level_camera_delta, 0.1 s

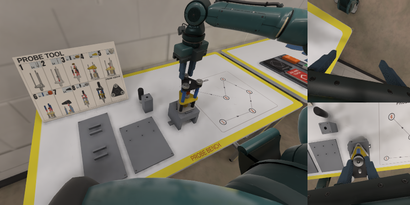R 124 317 460, 0 100 0, 87 0 50, 30. L -433 389 -14, 0 100 0, -74 0 -68, 110. Base. Head -26 46. Camera 1356, 0 72 70, 100 0 0

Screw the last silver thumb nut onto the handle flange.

R500500500500498500500 L500500500 B500500500
